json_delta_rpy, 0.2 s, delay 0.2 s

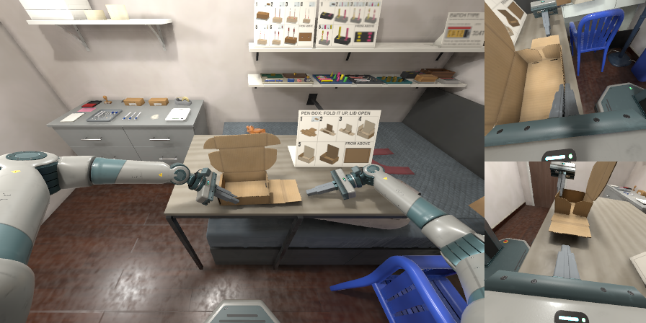R 586 -311 22, 0 88 -47, 100 0 0, 0. L 529 29 49, 1 -76 -65, -100 0 -1, 2. Base. Head 0 43. Camera 139 -1 639, 73 0 -68, 0 -100 0

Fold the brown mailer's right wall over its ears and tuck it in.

{"left": {"grip": 0.00}}
